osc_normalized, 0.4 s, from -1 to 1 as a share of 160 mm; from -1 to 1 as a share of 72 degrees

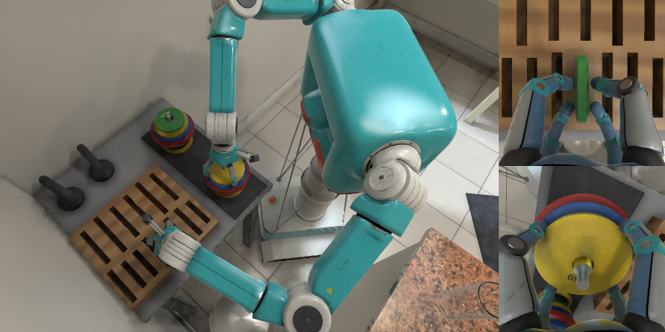R 388 67 858, 0 0 -100, 95 31 0, 104, tips 0 -58 124, 60 0 124, 0 59 124, -57 0 124. L 572 260 822, 34 -37 -87, -11 -93 35, 34, tips 0 24 123, 24 0 123, 0 -23 123, -24 0 123. Base. Camera 382 499 1670, -7 -47 -88, -99 11 2

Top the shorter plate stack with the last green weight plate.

[0.000, 0.000, -0.003, 0.000, 0.000, 0.000, -0.77, 0.003, -0.162, 0.003, 0.209, 0.016, 0.008, 0.022, 0.209, 0.009, -0.233, 0.016, 0.026, 0.000, 0.000, -0.003, 0.000, 0.000, 0.000, 0.71, 0.000, -0.030, 0.000, -0.036, 0.000, 0.001, 0.000, 0.036, 0.001, 0.030, 0.000, 0.001, 0.000, 0.000, 0.000]
